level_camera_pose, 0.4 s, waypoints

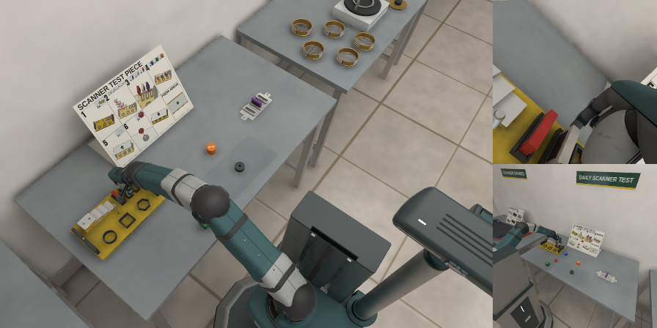R -389 1248 671, 0 100 0, -79 0 62, 30, tips 15 15 124, 15 75 125, 6 45 63. Base. Camera 1301, 4 85 53, 100 -5 0
R403812418500600500421500562030t500500500i500500500m500500500 B500500500

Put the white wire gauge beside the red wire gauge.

R403813418500600500421500562014t501511499i501489498 B501500500
